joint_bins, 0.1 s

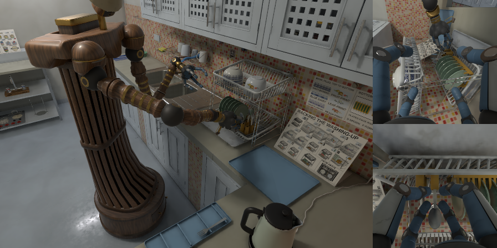R joints 14 77 -113 82 9 -24 37, 821 218 117, 58 63 -51, -27 74 61, 30, tips 0 -25 178, 26 0 177, 0 25 177, -26 0 177. L joints 62 5 -3 135 81 -106 10, 498 412 322, 78 -55 -32, -61 -52 -59, 130, tips 0 75 179, 74 0 179, 0 -75 179, -74 0 179. Torso joints 405. Base. Camera 799 -1179 980, -20 82 -54, 97 24 0

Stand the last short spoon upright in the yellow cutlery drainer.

128 128 128 128 128 128 128 44 128 128 128 128 128 128 128 128 128 128 128 128 128 128 128 128 128 128 128 170 128 128 128 128 128 128 128 128 128 128 128 128 128 128 128 128
